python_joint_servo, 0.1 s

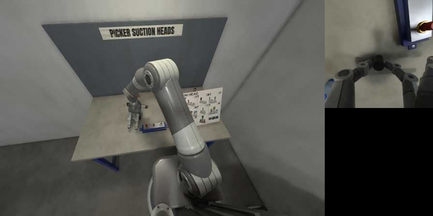R joints -21 44 12 96 -25 48 -135, 565 290 46, 0 0 -100, -95 31 0, 29, tips 0 -28 176, 30 124 157, 0 25 178, -30 125 156. Torso joints 776. Base. Head -7 52. Camera 15 148 818, 62 -8 -78, -12 -99 0
arm.servo_j([-0.365, 0.770, 0.210, 1.670, -0.441, 0.841, -2.361])
arm.gripper.move(0.029)
arm.move_thumb(0.000, -0.028, 0.176)
arm.move_index(0.030, 0.124, 0.157)
arm.move_middle(0.000, 0.025, 0.178)
arm.move_ring(-0.030, 0.125, 0.156)
torso.move(0.776)
base.move(0.000, 0.000, 0.000)
head.move(-0.121, 0.899)

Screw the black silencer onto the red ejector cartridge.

arm.gripper.move(0.012)
arm.move_thumb(0.000, -0.026, 0.176)
arm.move_index(0.030, 0.124, 0.158)
arm.move_middle(0.000, 0.021, 0.177)
arm.move_ring(-0.030, 0.124, 0.157)
